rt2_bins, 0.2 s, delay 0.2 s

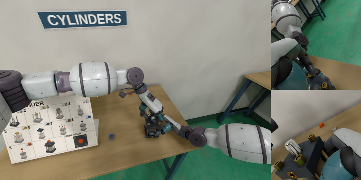R 574 -143 897, 2 91 -42, 100 -1 2, 49, tips 25 20 153, 30 89 154, 7 91 153. L 549 -123 1004, 0 1 -100, 55 84 0, 11, tips 24 -36 133, 26 -80 136, 9 -55 93. Base. Camera 170 -7 1506, 79 -7 -61, -9 -100 0

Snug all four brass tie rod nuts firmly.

0 128 128 128 128 128 128 182 128 128 128 128 128 128 128 128 128 127 129 122 128 128 131 232 128 128 128 128 128 128 128 128 128 128 128 128
